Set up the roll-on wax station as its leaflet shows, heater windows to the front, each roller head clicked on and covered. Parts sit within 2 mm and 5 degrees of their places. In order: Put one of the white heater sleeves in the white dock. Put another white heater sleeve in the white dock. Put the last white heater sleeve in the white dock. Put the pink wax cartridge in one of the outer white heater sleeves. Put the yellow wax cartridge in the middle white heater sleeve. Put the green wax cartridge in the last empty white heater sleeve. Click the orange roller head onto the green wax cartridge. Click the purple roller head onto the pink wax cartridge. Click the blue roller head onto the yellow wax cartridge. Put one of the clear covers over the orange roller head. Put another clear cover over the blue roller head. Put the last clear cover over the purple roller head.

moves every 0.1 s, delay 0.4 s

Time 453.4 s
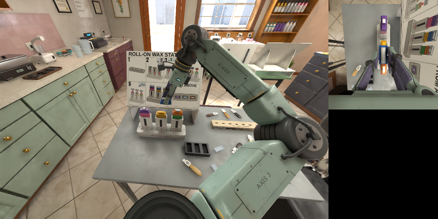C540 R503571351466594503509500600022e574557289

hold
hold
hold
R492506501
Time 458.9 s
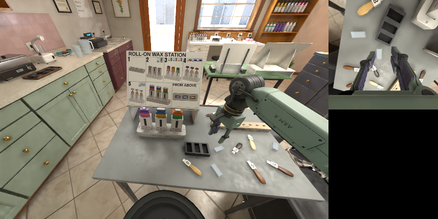C540 R561604323496600499465500594041e587559239

R501505500
hold
hold
hold
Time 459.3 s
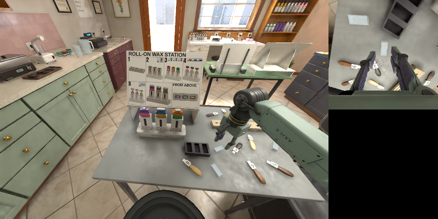C540 R569613322500600500460500592041e587565235

R501511502500503500500
R501523503500506500500
R501528503
R500527501
R500521500
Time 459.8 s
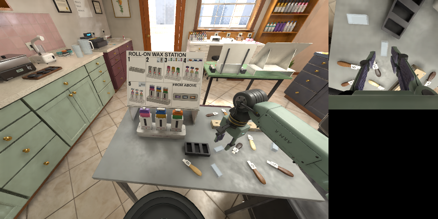C540 R569614322500600500460500592041e588565234

R500516500
R500509500
hold
hold
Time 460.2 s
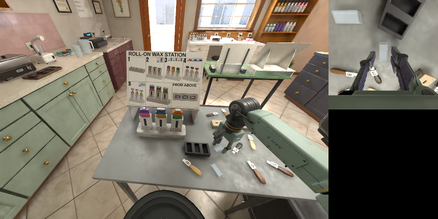C540 R569625323500600500465500594041e588570235

R500500500500500500460
hold
hold
hold
hold
